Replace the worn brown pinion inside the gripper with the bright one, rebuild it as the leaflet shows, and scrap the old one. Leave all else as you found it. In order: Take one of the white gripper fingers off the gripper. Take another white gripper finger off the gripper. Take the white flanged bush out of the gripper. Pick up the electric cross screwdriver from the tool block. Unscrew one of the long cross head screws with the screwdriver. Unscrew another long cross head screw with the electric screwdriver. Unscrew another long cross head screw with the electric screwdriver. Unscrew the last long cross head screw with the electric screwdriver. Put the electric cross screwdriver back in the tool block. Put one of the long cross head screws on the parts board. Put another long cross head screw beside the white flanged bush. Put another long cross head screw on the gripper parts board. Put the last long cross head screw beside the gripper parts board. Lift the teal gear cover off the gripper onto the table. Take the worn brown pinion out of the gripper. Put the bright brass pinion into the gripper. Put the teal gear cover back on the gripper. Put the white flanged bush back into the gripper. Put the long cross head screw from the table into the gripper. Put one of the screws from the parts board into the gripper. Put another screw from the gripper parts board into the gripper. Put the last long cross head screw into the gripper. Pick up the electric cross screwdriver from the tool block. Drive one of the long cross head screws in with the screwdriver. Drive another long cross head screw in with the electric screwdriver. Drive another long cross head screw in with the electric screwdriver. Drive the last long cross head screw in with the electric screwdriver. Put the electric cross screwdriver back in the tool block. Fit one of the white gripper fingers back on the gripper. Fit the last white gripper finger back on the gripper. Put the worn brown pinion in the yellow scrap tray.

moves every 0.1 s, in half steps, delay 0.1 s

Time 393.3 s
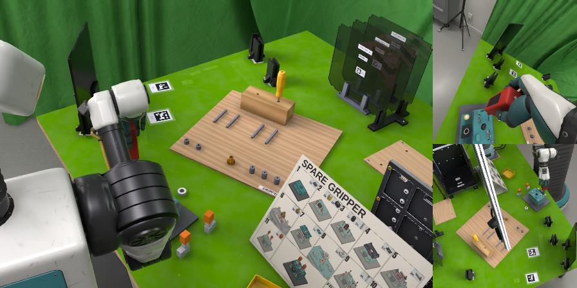C541 R448699485501600499472501596036t514522624i521572626m504574626r488562621l472567609e468697400

R511488507501464502500
R511492507501464502500
R511496507501466502500
R509498508500464500500
R509496510500464500500
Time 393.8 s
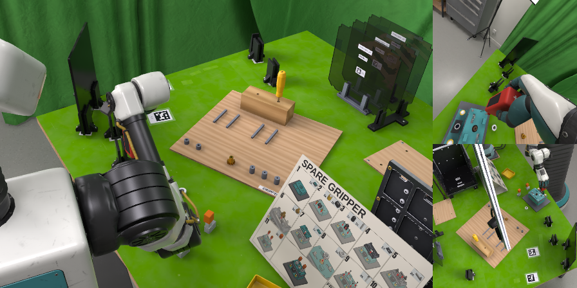C541 R451698488501600499443501582036t514522624i521572626m504574626r488562621l472567609e482694405

R511496509501464502500
R511496509501466502500
R511498507501466502500
R511496509501464502500
R509496510500464500500
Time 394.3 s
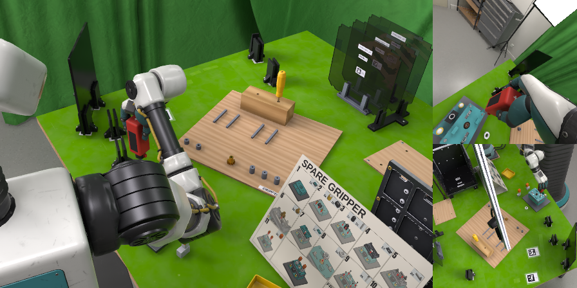C541 R454699491500600499420501560036t514522624i521572626m504574626r488562621l472567609e492688411

R511496509500464500500
R512496505502466501500
R509494503502472501500
R505494503500480500500
hold
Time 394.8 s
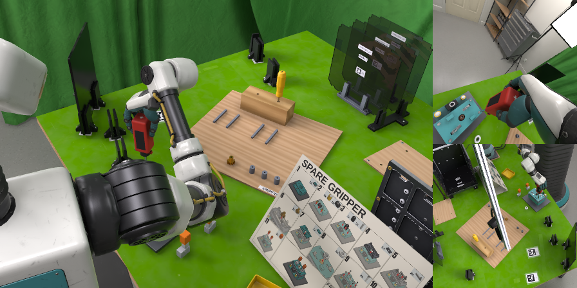C541 R457699493500600500406500535036t514522624i521572626m504574626r488562621l472567609e496682416

hold
hold
hold
hold
R499502496
R499510496
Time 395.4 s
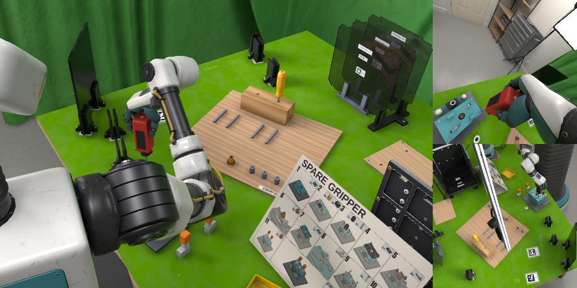C541 R457699494500600500406500533036t514522624i521572626m504574626r488562621l472567609e495682417

R499514496
R499514498
R499514496
R499512496
R499514496
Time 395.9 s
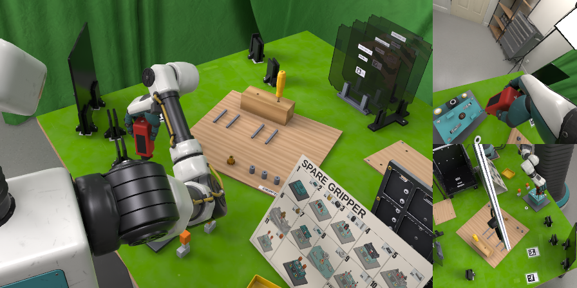C541 R457703494500600500406500533036t514522624i521572626m504574626r488562621l472567609e495683416

hold
R499510496
hold
hold
R499510496t500539484i500474492r499501500
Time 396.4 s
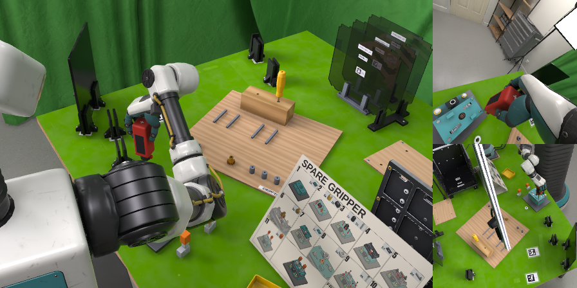C541 R457704494500600500406500533035t519523624i520573626m504573626r488561620l472567609e495683416

Rt495538485i500472492m501488496r499503501
Rt497538485i500473493m501487496r500501500
Rt503538485r500498500
hold
Rt498536485i501471491r500502501
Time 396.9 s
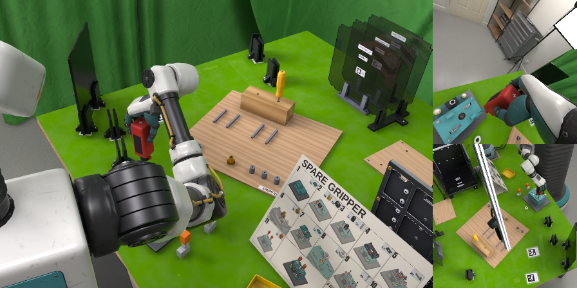C541 R457704494500600500406500534033t527525624i518575626m503571625r488560620l472567609e495683416

Ri502472492m501489496r500504501
hold
hold
Rr500497499
hold
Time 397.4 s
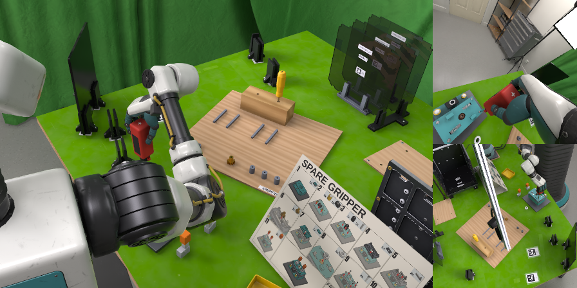C541 R456704494500600500406499534032t530526623i519575626m503570625r488564622l472567609e495683416

hold
Rr500501500
hold
R501510496
Rr500499500
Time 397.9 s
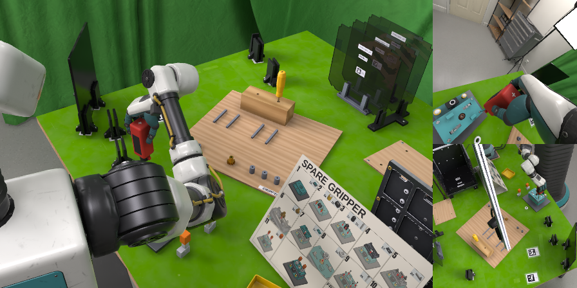C541 R457704494500600500406500533033t527525623i519575626m503571625r488562621l472567609e495683416

hold
R499508496
R499508496m501490497r500501500
hold
hold
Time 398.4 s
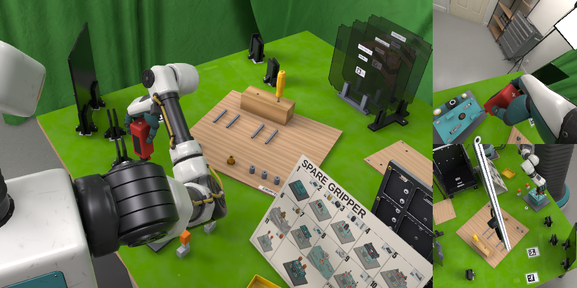C541 R457704494500600500406500533033t527525623i519575626m503571625r488562621l472567609e495683416

Rt495536485r500499500
R499510496
hold
Rt492535486r500501500
R499508498
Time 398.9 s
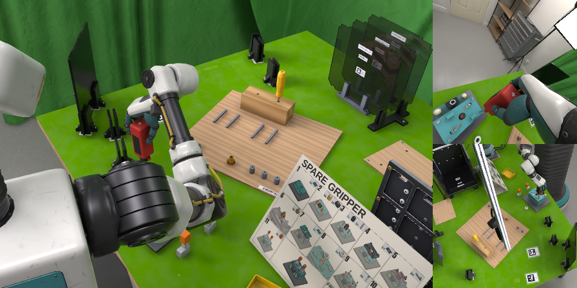C541 R457704494500600500406500533032t530526623i519575626m504570625r488561621l472567609e495683416

hold
R501510496t490535486m501490497r500499500
hold
hold
Rt491535486r500501500
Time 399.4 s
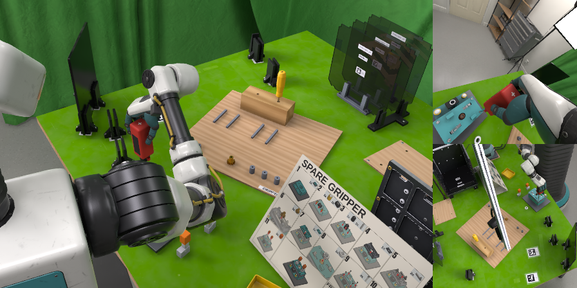C541 R457704494500600500406499534032t530526623i519575626m504570625r488561621l472567609e495683416

hold
hold
Rr500499500
hold
hold
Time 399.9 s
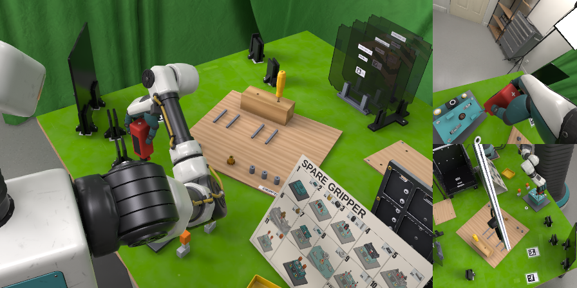C541 R457704493500600500406500533032t530526623i519575626m504570625r488562621l472567609e495683416

Rm501488496r500501500
hold
Rm501491497
Rr500499500
hold
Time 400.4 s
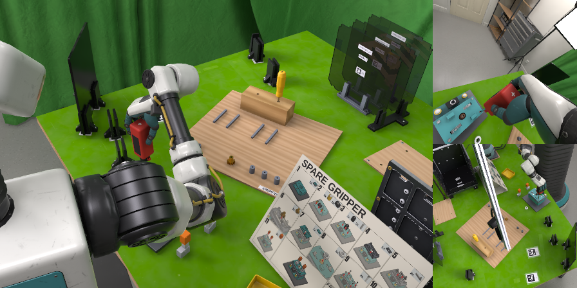C541 R457704493500600500406500533032t531526623i519575626m504570625r488562621l472567609e495683416

hold
Rt488535486r500501500
hold
hold
Rt492535486m500489496r500499500
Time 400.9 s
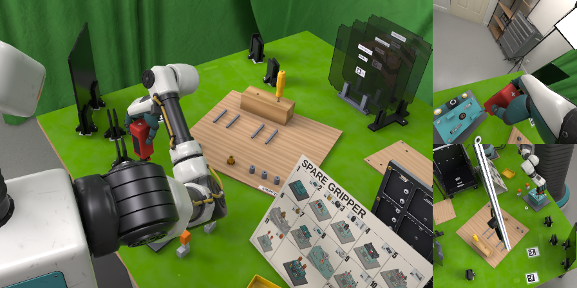C541 R457704494500600500406500534032t531526623i519575626m504570625r488562621l472567609e495683416

hold
hold
Rr500501500
hold
hold
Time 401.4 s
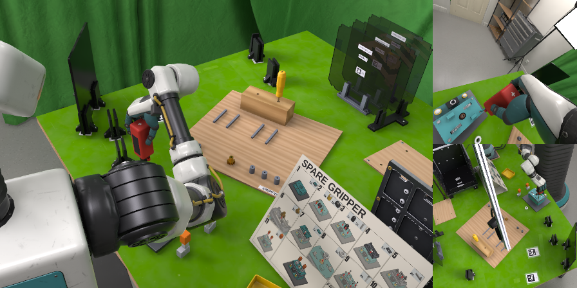C541 R457704494500600500406500534031t533526623i518575626m503569624r488562621l472567609e495683416

Rt488534486m501492497r500499500
hold
hold
Rm501490497r500501500
hold
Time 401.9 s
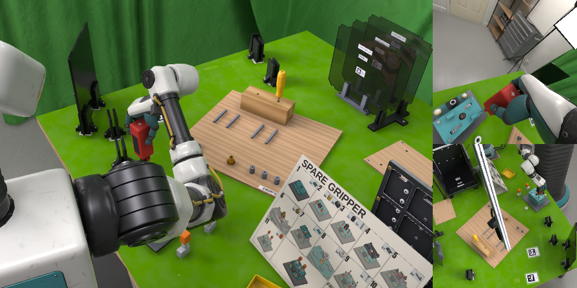C541 R457704494500600500406500534031t533526623i518575626m503569624r488561621l472567609e495683416

hold
Rt494536485r500499500
hold
hold
Rr500501500
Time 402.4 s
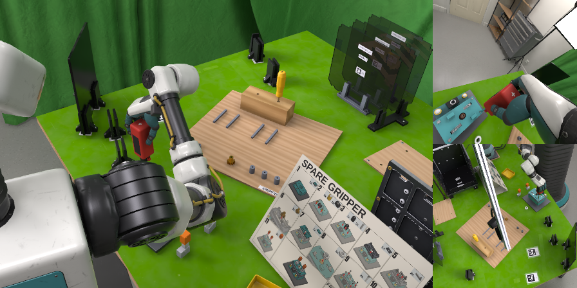C541 R457704493500600500406500534032t531526623i519575626m504570625r488561621l472567609e495683416

hold
hold
Rr500499500
hold
hold
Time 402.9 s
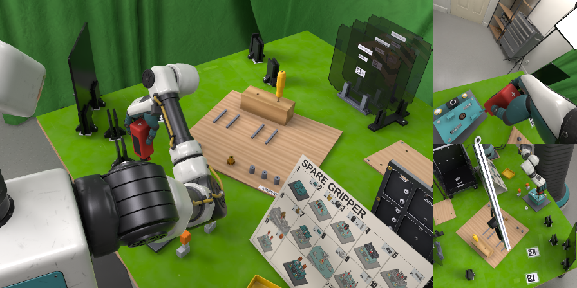C541 R457704493500600500406500533032t530526623i519575626m504570625r488562621l472567609e495683416

Rt494535485r500501500
hold
hold
Rr500499500
hold
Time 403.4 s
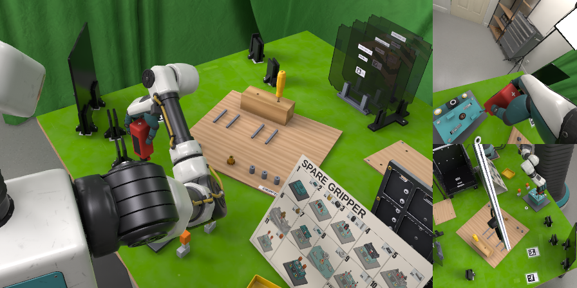C541 R457704493500600500406500533032t530526623i519575626m504570625r488562621l472567609e495683416

Rt495535486
Rr500501500
hold
hold
Rt495535486r500499500
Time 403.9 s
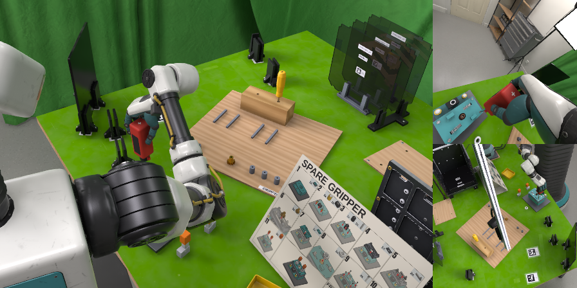C541 R457704493500600500406499533032t531526623i519575626m504570625r488562621l472567609e495683416

hold
hold
Rr500501500
hold
hold
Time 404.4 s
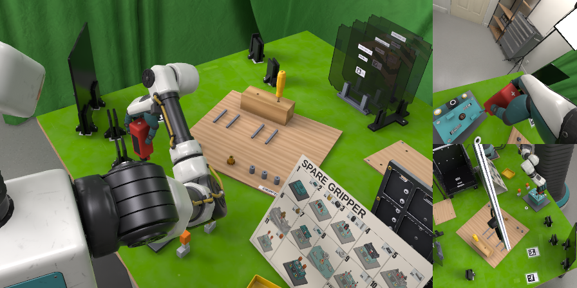C541 R456703493499600500406499533032t532526623i519575626m504570625r488562621l472567609e495683416

hold
Rt495535486r500498500
hold
hold
Rr500503501
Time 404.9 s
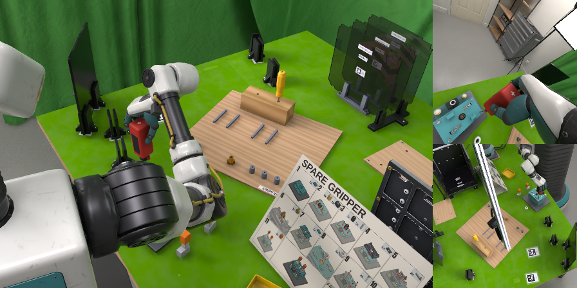C541 R456703493499600500406499533031t532526623i519575626m504569625r488561621l472567609e495683416

hold
hold
hold
Rr500499499
hold
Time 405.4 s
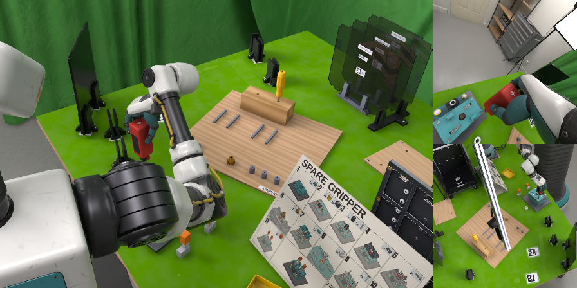C541 R456703493499600500406499533031t532526623i519575626m504569625r488564622l472567609e495683416

hold
Rr500497499
hold
hold
Rr500501501
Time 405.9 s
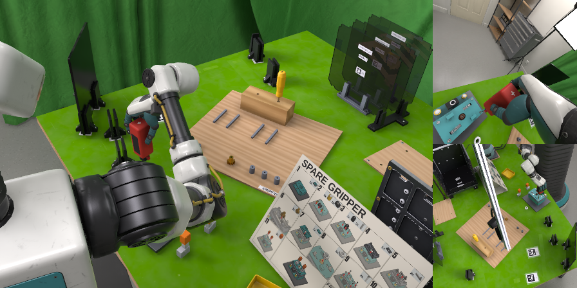C541 R456703493499600500406499533031t532526623i519575626m504569625r488560620l472567609e495683416

hold
Rr500503501
hold
hold
Rr500499500
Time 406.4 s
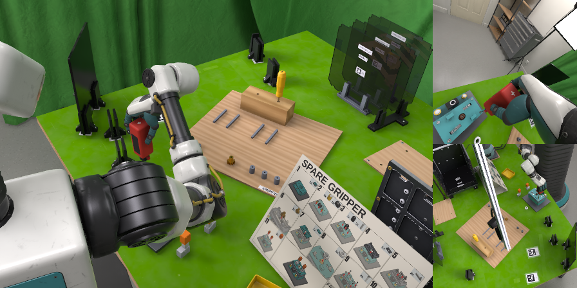C541 R456703493499600500406499533031t532526623i519575626m504569625r488563621l472567609e495683416

hold
hold
Rr500501500
hold
hold
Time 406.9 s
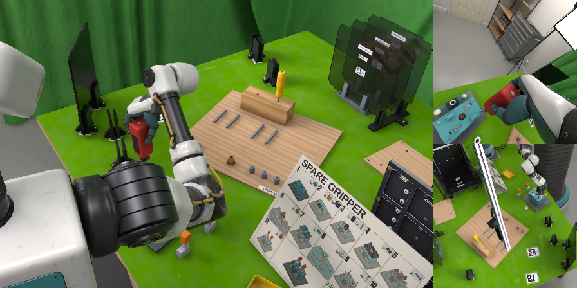C541 R456703493499600500406499533031t532526623i519575626m504569625r488562621l472567609e495683416

Rt495534486r500499500
hold
hold
R501514496499496498500r500501500
R501512496499490498500
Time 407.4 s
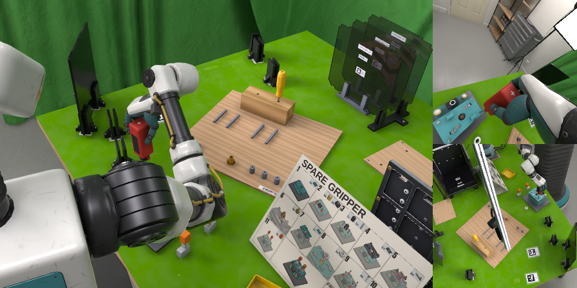C541 R456703493499600500406499533031t533526622i519575626m504569625r488562621l472567609e495683416

R501512496499488498500
R502512501498488499500t494534487r500499500
R504512499498490499500
R504512499498490499500
Rr500501500
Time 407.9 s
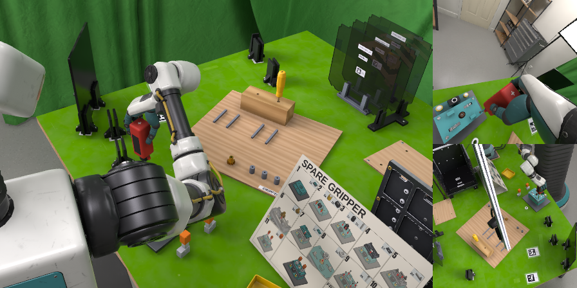C541 R457703493499600500403499524031t534526622i519575626m504569624r488562621l472567609e495681417

R498512499499496496500
R497512497
Rr500499500
hold
hold
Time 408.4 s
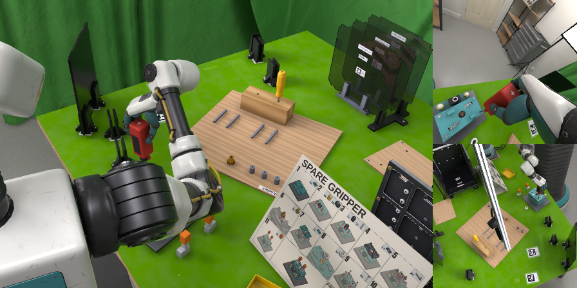C541 R456703493500600500402499521031t534526622i519575626m504569624r488562621l472567609e494681418

Rt493534487r500501500
hold
hold
hold
Rr500498499
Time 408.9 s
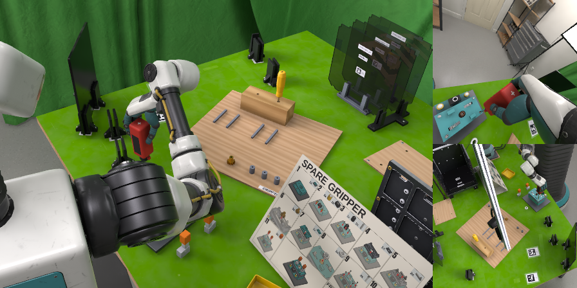C541 R456703493499600500402499521031t533526622i519575626m504569624r488563621l472567609e494681418

hold
hold
hold
hold
hold
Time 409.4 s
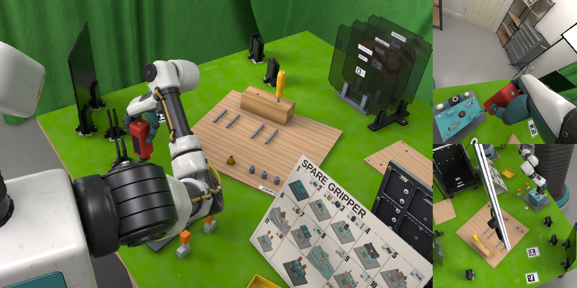C541 R456703493499600500402499521031t533526622i519575626m504569624r488561620l472567609e494681418

hold
hold
hold
hold
hold
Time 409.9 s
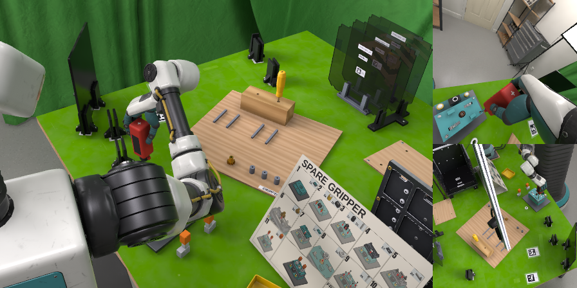C541 R456703493499600500402499521031t533526622i519575626m504569624r488561620l472567609e494681418

hold
hold
hold
hold
hold
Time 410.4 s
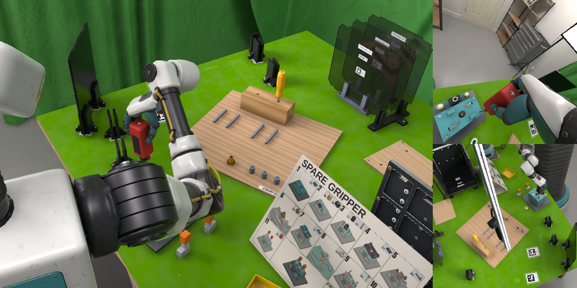C541 R456703493499600500402499521031t533526622i519575626m504569624r488561620l472567609e494681418

R501510498
R501508498
R499504498
R499502498
R499500496
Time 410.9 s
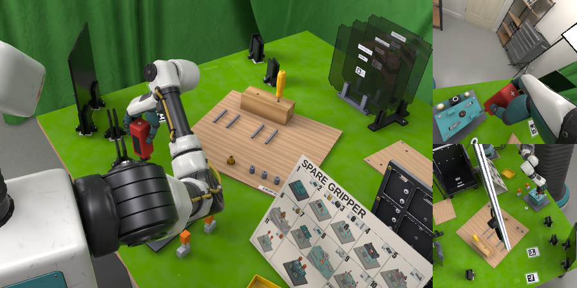C541 R456703494500600500402500521031t533526622i519575626m504569625r488561620l472567609e494681418

R499498496
R499496496
R499492498
R499490498
R499488498
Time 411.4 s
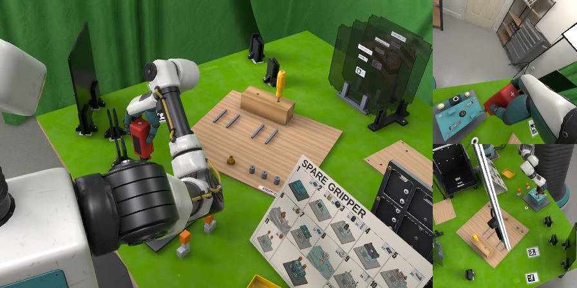C541 R457703494500600500402500521032t532526623i519575626m504569625r488561620l472567609e494681418

R499486496
R499486496
R499486496
R499488496
R497488497
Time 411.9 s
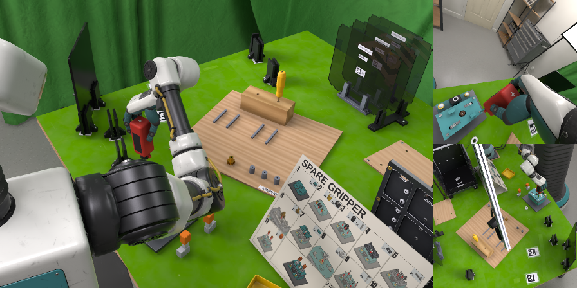C541 R457701494500600500402500521032t532526623i519575626m504569625r488561620l472567609e494681419

R497490497
R497490497
hold
hold
hold
R499492498t495529490i500475493m501491497
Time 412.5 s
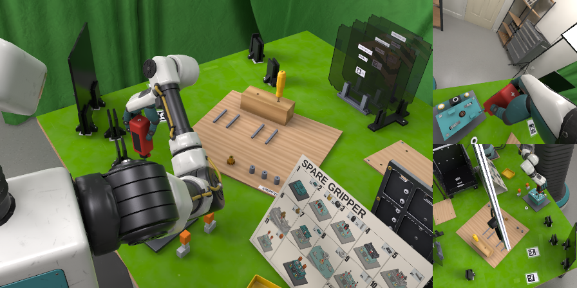C541 R456700493500600500402500521032t532526623i519575626m504569625r488561620l472567609e494680419

R499488498t494524493i500478495m501493498r500501501
Rt494521495i500480496
Rt494519495i501482496m500495498
Rt495518495i501484496r500502500
Rt496518496i501486497m500496499
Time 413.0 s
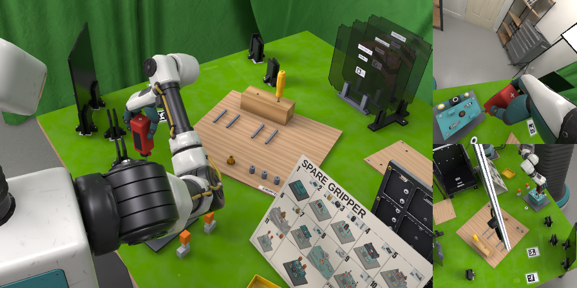C541 R457699494500600500402500521033t531524624i518574626m504569625r488562621l472567609e494680419

Rt495517496r500501500
Rm501497499r500499500
Rt496517496i501487497
Rt496516496
Ri501487498
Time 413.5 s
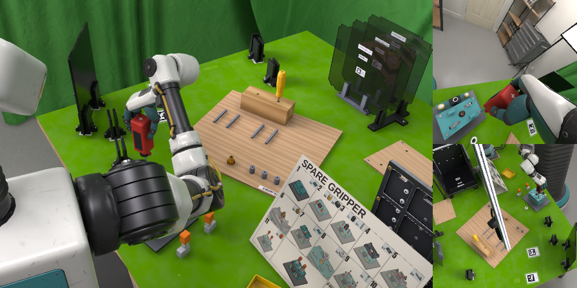C541 R457699494500600500402500521034t529523624i518574626m504570625r488563621l472567609e494680419

Rr500501500
Rt497517496
R500490494
R503482491
R511478486
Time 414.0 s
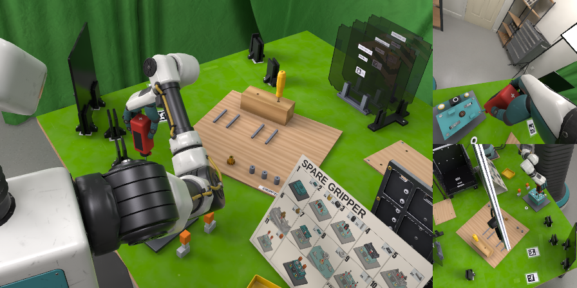C541 R457699493500600500402500521035t528523624i519574626m504570625r488564621l472567609e494680419

R519480480r500499500
R526484474
R529490471
R530494468
R530494468
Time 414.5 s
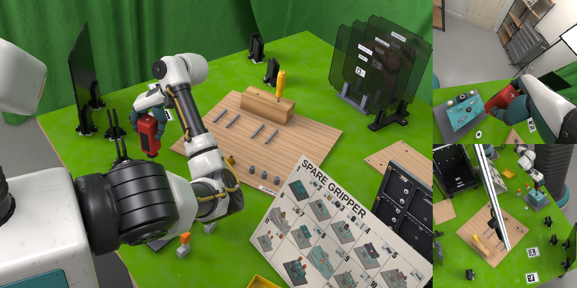C541 R463696488500600500402501521035t528523624i519574626m504570625r488563621l472567609e503679416

R530494468
R529496471
R529496471
R526494469
R526494467
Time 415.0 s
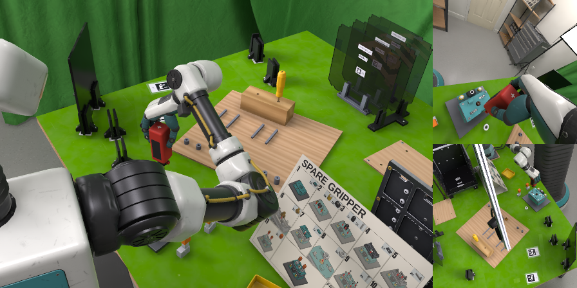C541 R471696481500600500402501521035t528523624i519574626m504570625r488563621l472567609e519675409

R526498467
R523502472
R516504483
R508502491
R501500496
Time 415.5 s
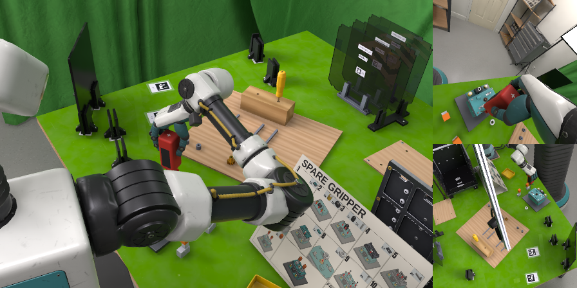C541 R477698475500600500402500521035t528523624i519574626m504570625r488563621l472567609e533665403

hold
hold
hold
Rt489505502i502500500m499496501r500501500
Rt488504502
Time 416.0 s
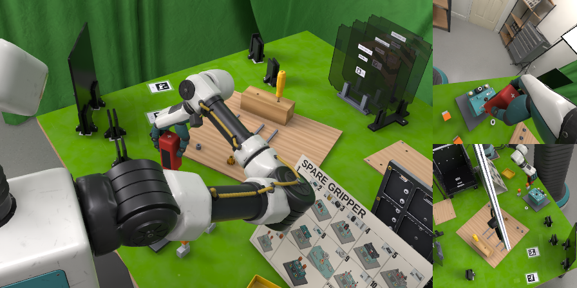C541 R477698475500600500402500521035t528523624i519574626m504570625r488563621l472567609e534664402

Rt491506501
Rt499508500
Rr500499500
Rt500508500m500494498
hold
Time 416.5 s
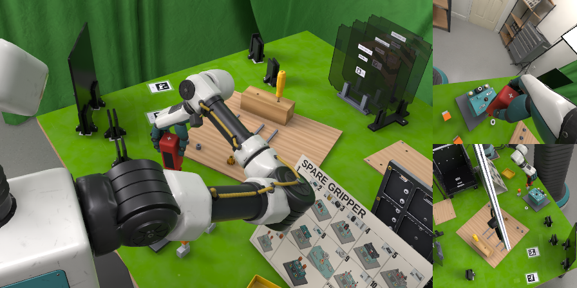C541 R477698475500600500402500521038t520521627i521575626m503572628r487564621l472567609e534664402

hold
hold
Rt495522495i500493498m501492497l500499500
Rt498537488i500485496m502488495
Rt501550479i500478494m502484494
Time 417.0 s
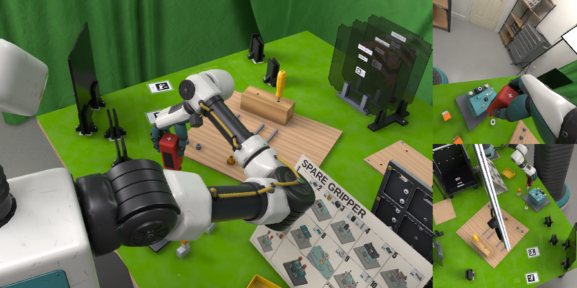C541 R477698475500600500402500521037t519522627i521575626m503573628r487564622l472566609e534664402

Rt503552475i499474493m501480492r500498500
Rt503550476m501478492
Ri499472492r500499500
hold
hold
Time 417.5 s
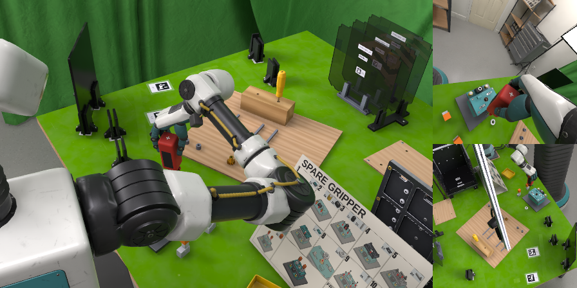C541 R477698475500600500402500521035t519526627i521576626m503574627r487563622l472566609e534664402

R502494499499502502500
R504494501495504504500
R504496501493504504500
R502496501491504505500
R502498501489506505500
